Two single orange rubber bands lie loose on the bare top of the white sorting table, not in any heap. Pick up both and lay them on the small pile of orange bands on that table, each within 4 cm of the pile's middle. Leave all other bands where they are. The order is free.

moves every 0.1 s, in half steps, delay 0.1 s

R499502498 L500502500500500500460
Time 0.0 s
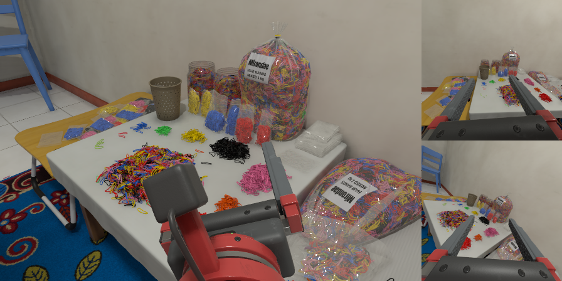C530 R506546320503507600595470500080e457531241 L382542382572507569569486429080e323513294

R497506499 L509506501505506507460
R500502500501500497500 L522500507508514518460
R500496500 L534496512512522530460
R500494500502500495500 L541492515514526535500e491462552
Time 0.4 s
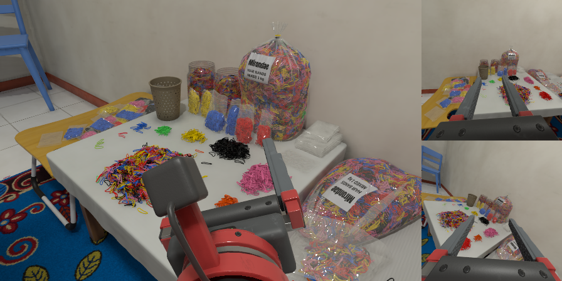C530 R506545320503507600595470500080e457531241 L384542382574509566567491426040e322512295

R499490498502500493500 L545492514517528536500e494462555
R501488497502500493500 L544492517518528538500e498462556
R501484497503500490500 L541492515518528538500e501464552
R503482497503500490500 L542492517518528540500e509472550
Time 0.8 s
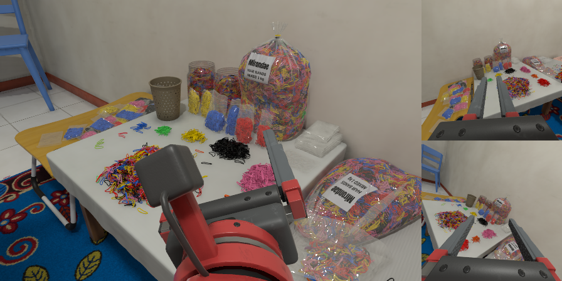C530 R506543320503506600594467499080e456531241 L391539385581519556555510417021e321506303

R503480497503500490500 L544492517518528538500e514480546
R503478497503502490500 L541494515518528538500e514484548
R503474497503502490500 L540490518518528538500e514480552
R501466497504502488500 L538486519518528540500e513474557
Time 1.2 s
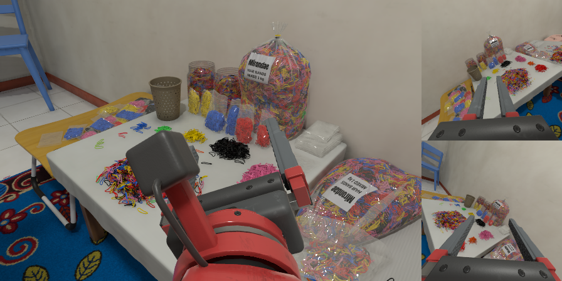C530 R506539319503505600592462499080e456530241 L398538388583532546538528412021e323503311

R501464497504500488500 L538486519518528540500e515474561
R501462497506500485500 L536486519518528540500e515470567
R502460495506500485500 L538486519518528538500e516468571
R501460496506500485500 L538486519518528538500e519466574
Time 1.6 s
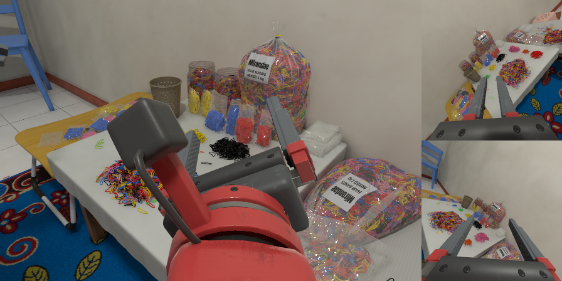C530 R506534319504503600590456497080e455529242 L404535390581546537517542411021e325499320

R501460496504500486500 L538488519516528539500e522462577
R499462496504500486500 L538486519518528538500e527464577
R498462494504500486500 L539484520518528540500e534466579
R498462494504502486500 L536486519518528540500e538468578
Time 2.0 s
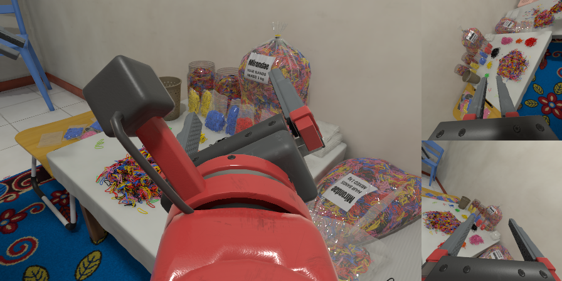C530 R507528319504501600586449497080e455528242 L410533393575559530494551414021e329494331

R498460494504502486500 L537484521518528538500e545472580
R496460495504502486500 L536486519516528539500e551474580
R494462494504500486500 L537484521516528539500e559478579
R494462494506500485500 L536484519516528541500e570480579
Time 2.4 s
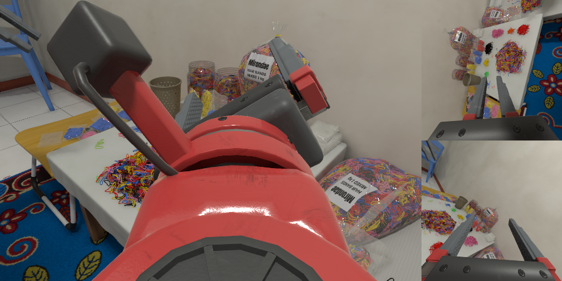C530 R506521318505499600582443495080e454527242 L416531396566571525470555422021e335490343

R494462494505500483500 L535484522518528540500e575482576
R494462494503500484500 L535482522518528540500e581476574
R492464494503500484500 L535482522518528540500e583472569
R492464494504500486500 L536480524516528541500e589466567
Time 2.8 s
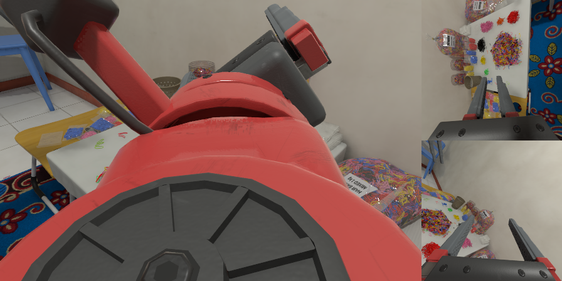C530 R505515317506497600577436494080e453526242 L421528400553581523448553433021e345488354

R492466494504500486500 L535482522516528541500
R492466494502500487500 L535482522516528541500
R492468494502500489500 L538480523518528540500
R492470494502500489500 L535482522518528540500
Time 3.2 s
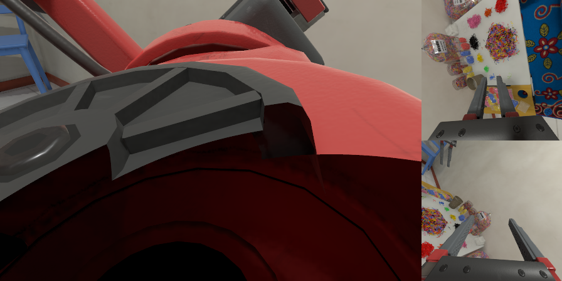C530 R504510317506496600572431493080e453525242 L427526403538589524428545447021e358483363

R494474494503500490500 L536478524518528540500
R494476494503500490500 L534478524518528540500
R494480496501500491500e503494501 L536478524518528540500e605466516
R494480496501500491500e500494500 L536478524518528540500e611476508
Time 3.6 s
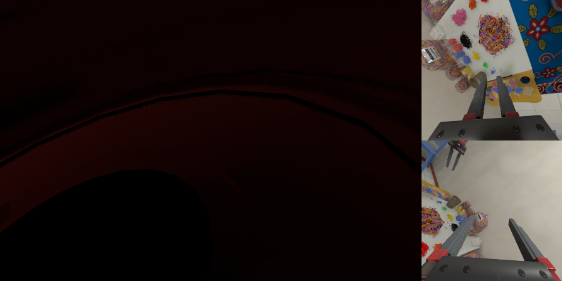C530 R503506316506495600568428492080e452524242 L432522407523593528413533463021e372476368

R494482496502500493500e502494499 L535478522518528540500e613478501
R494484496502500493500 L536478524516528541500
R495488498 L533478522518528540500
R495490498501500496500 L536478524518528540500
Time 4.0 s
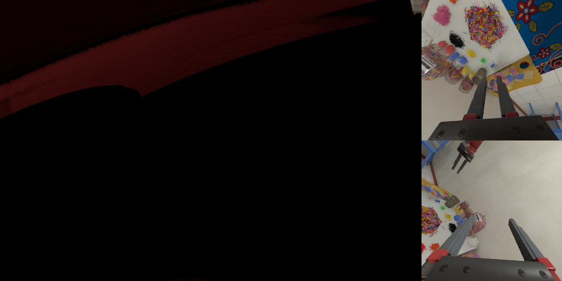C530 R503503315506494600566425492080e452524242 L438519411508594533403516479021e388473369

R497492499 L527480518516524533500
R497496499501500497500 L519486512
hold
L501498502504502505500
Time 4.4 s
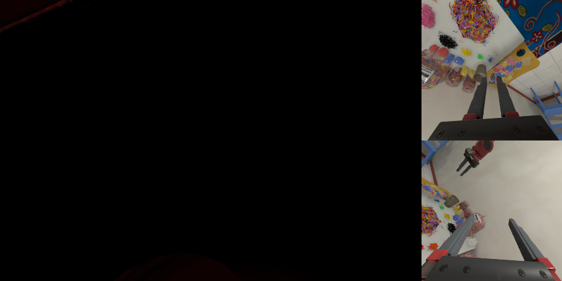C530 R502501315506494600564424492080e452523242 L442516414498592539400501492021e402470366

hold
hold
hold
hold
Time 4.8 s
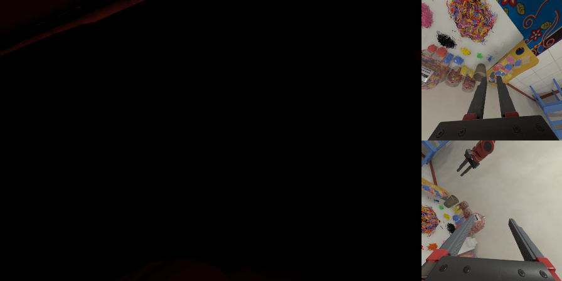C530 R502501315506493600564424491080e452523242 L442516414496591541400500492021e404469365

hold
R497502499 L497502499
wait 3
R499502498
R499506498 L497506499
R499516498e503512501 L497514499e500506500
R499528498e503526501 L497528499e500518500
R499540498e504540501 L499540498e502534499
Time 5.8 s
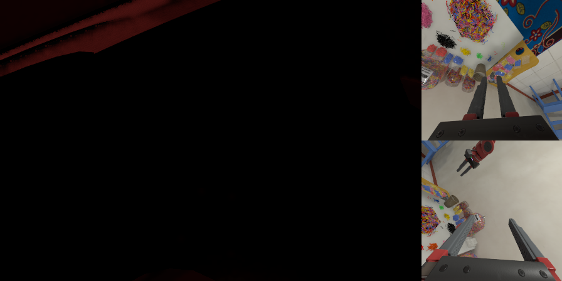C530 R502502315506493600564424491080e452524242 L442517414496591541400500492021e403470365

R499552498e504550499 L501552497e502546499
R499562498e502556499 L501564497e502556499
R497570499e500560500 L499570498e500562500
R498572501e500560500 L499572498e500562500
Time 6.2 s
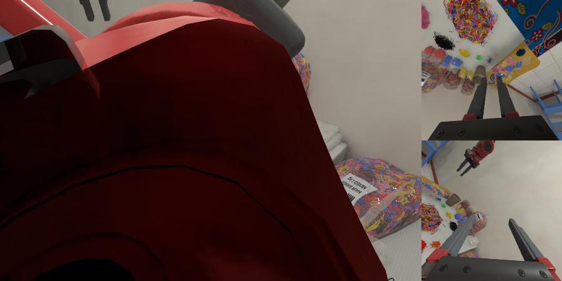C530 R502509315506493600564424491080e452531242 L442524414496591541400500492021e403476365

R500564500e501558502 L498564501e500556500
R500560500e503556501 L498560501e503554501
R499558498e503556501 L500558500e503552501
R499558498e502556499 L499556498e503554501
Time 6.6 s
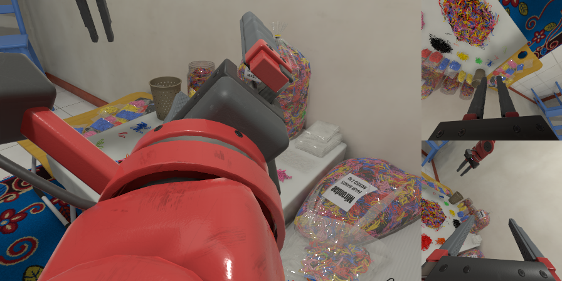C530 R502519315506493600564424491080e451540242 L442534414496591541400500492021e403486365

R497560499e502556499 L499558498e503554501
R499558498e502556499 L499558498e501552502
R497556499e503554501 L500558500e503552501
R499554498e504554501 L500556500e503550501
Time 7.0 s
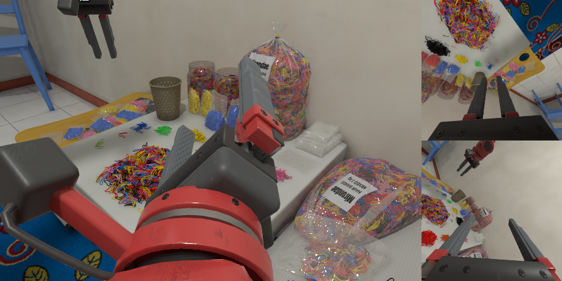C530 R502528315506493600564424491080e451549242 L442543414496591541400500492021e403495365

R500558500e503554501 L498558501e503552501
R500558500e503554501 L497556499e501552502
R500556500e503554501 L497556499e501552502
R497556499e502554499 L499556498e501552502
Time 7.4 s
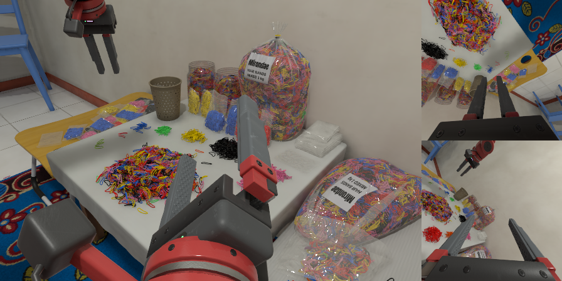C530 R502537315506493600564424491080e451557242 L442552414496591541400500492021e403504365

R499556498e502554499 L500556500e503550501
R499558498e502554499 L500556500e503552501
R500554500e504554501 L500554500e503548501
R500556500e503554501 L499556498e501552502
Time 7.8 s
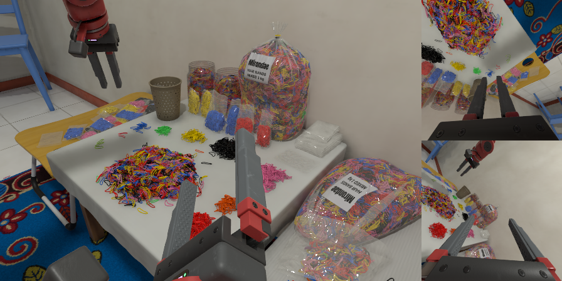C530 R502545315506493600564424491080e451566242 L442560414496591541400500492021e403512365

R498554501e503554501 L499554498e500550500
R497558499e502556499 L499558498e500552500
R497558499e502556499 L498558501e502552499
R499560498e502556499 L500560500e503554501
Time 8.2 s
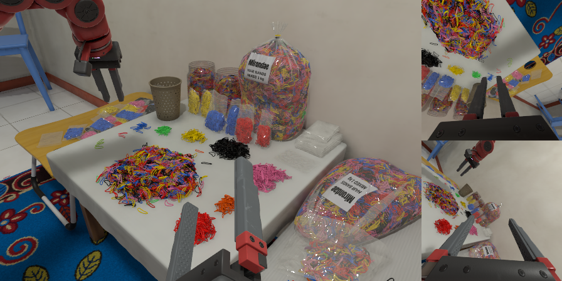C530 R502554315506493600564424491080e451574242 L442568414496591541400500492021e403521365

R500556500e504554501 L500556500e503552501
R500548500e504552501 L499546498e503546503
R500536500e506542500 L499534498e503536503
Re504528501 L497522499
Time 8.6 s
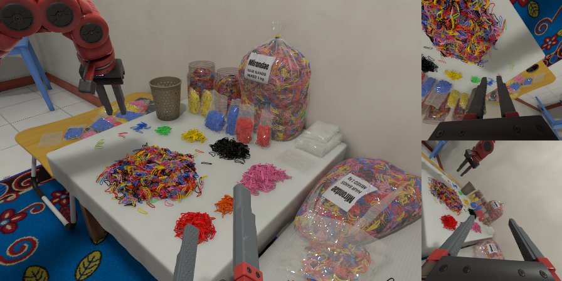C530 R502562315506493600564424491080e451583242 L442577414496591541400500492021e403529365

hold
hold
L500502500
hold
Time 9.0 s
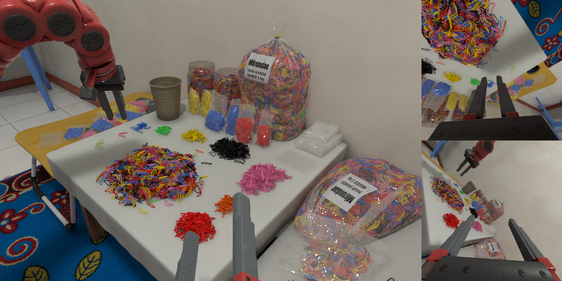C530 R502565315506493600564424491080e452587242 L442580414496591541400500492021e403533365

hold
hold
L498516501
Re503498501 L499534504499498498500e504524501
Re503498501 L498554507497496499500e506536498
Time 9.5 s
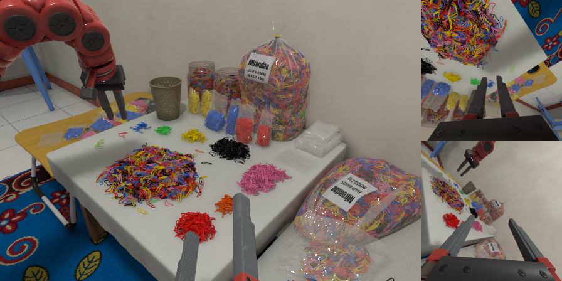C530 R502565315506493600564424491080e452587242 L442580414496591541400500492021e403533365

L499568511497494499500
L498582513497494499500
L498592513497494499500
L498594513497494499500
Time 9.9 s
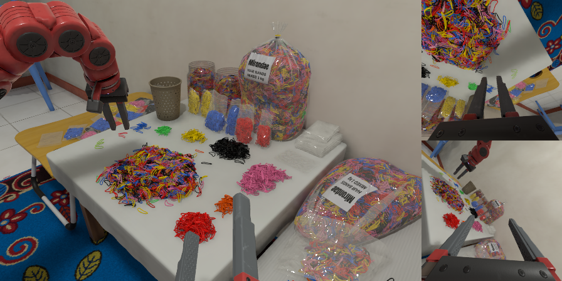C530 R502565315506493600564424491080e452587242 L442589416496592539401500489021e405539364

L498590513497492499500
L499578509
L498568507
L499552503
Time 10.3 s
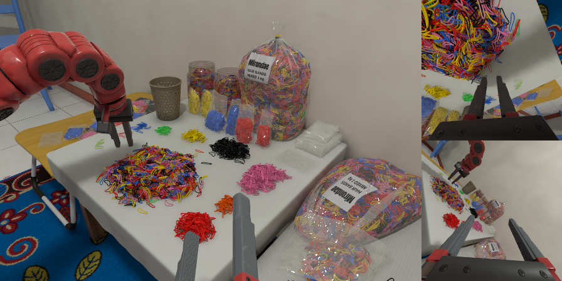C530 R502565315506493600564424491080e452587242 L442603418494593536401500485021e407545363

L499540503
hold
hold
L500506500
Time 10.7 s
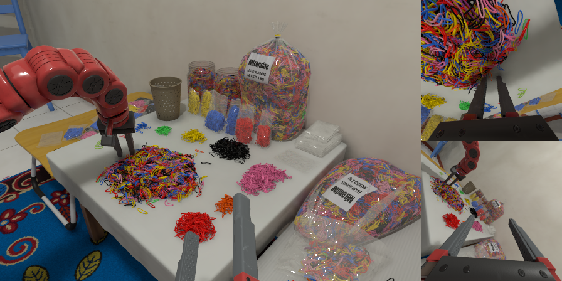C530 R502565315506493600564424491080e452587242 L442610418494593537401500485021e408549361

hold
hold
L500506500500500500497
L500506500500500500496
hold
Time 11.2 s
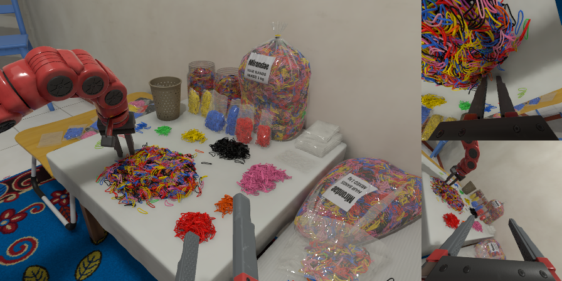C530 R502565315506493600564424491080e452587242 L442610418494593537401500485019e408549361

L500506500500500500497
hold
L498506501500500500497
hold
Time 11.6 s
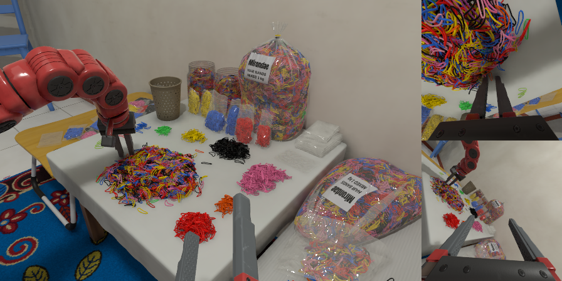C530 R502565315506493600564424491080e452587242 L442610418494593537401500485014e408549361

L498506501499500498497
hold
L498506501500500500497
L498506501500500500500
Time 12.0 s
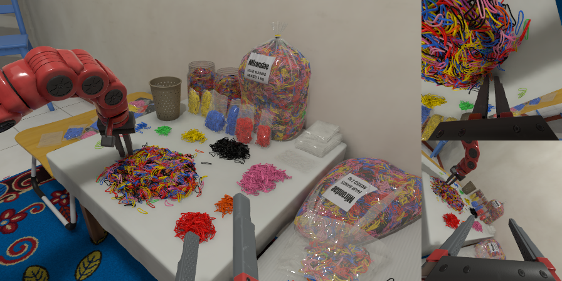C530 R502565315506493600564424491080e452587242 L442610418495593537401500485006e408549361

L500506500500500500497
hold
hold
L500502500
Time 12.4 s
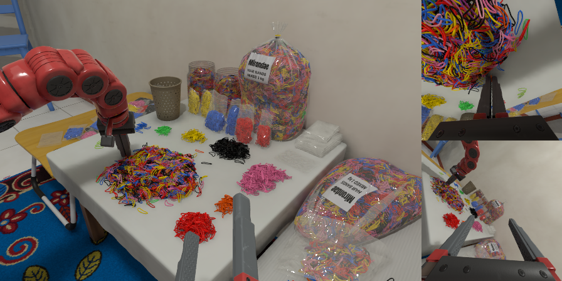C530 R502565315506493600564424491080e452587242 L442610418494593537401500485002e408549361

L500492500
L500476500
L500458500
L500446500
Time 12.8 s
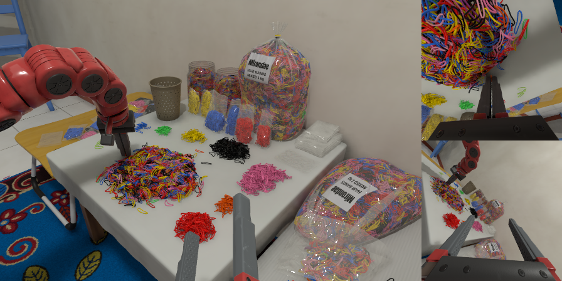C530 R502565315506493600564424491080e452587242 L442608418494593537401500485002e408549362

L501446502
L500458500
L498474501
L497488499
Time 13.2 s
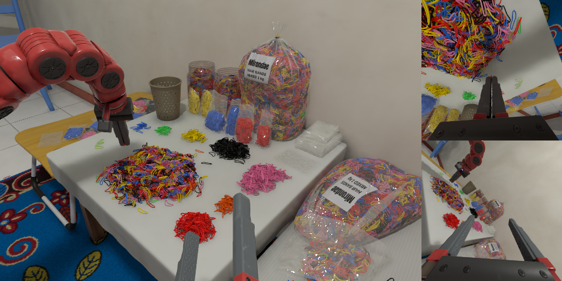C530 R502565315506493600564424491080e452587242 L442600418495593537401501485002e407544363

hold
hold
hold
L513494489496490495500
L530486477492482490500
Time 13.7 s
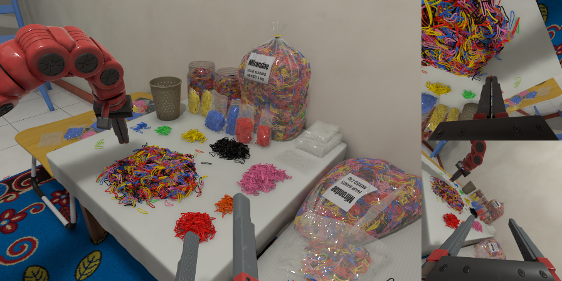C530 R502565315506493600564424491080e452587242 L442599418495593537401500485002e407543363

L553478458490474484500
R499502498 L568478447488470485500e554486490
L570482444488466483500e553486488
L561490449485464482500
